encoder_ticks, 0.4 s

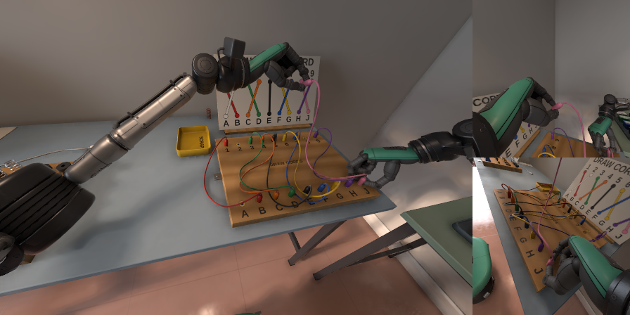R joints 108 102 -96 98 131 -71 -48, 417 -433 823, -18 27 -94, 76 65 4, 5, tips 19 32 107, 18 58 109, 7 45 63, -10 43 56, -21 42 51. L joints 88 5 -57 74 112 -31 -9, 561 -248 1052, -23 -86 -46, -55 51 -66, 1, tips 15 -35 124, 16 -57 125, 7 -45 63, -10 -43 56, -22 -42 51. Torso joints 129. Base. Camera 214 -19 1165, 71 -18 -69, -19 -98 6
3272,3209,955,3165,3538,1243,1504,5,19,32,107,18,58,109,7,45,63,-10,43,56,-21,42,51,3045,2102,1400,2891,3318,1695,1942,1,15,-35,124,16,-57,125,7,-45,63,-10,-43,56,-22,-42,51,129,0,0,2048

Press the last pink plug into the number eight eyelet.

3276,3198,968,3144,3539,1224,1508,16,18,25,107,17,68,108,7,44,69,-10,41,61,-22,40,55,3044,2102,1400,2890,3318,1695,1941,0,16,-47,121,18,-47,122,7,-45,63,-10,-44,55,-21,-41,52,129,0,0,2048
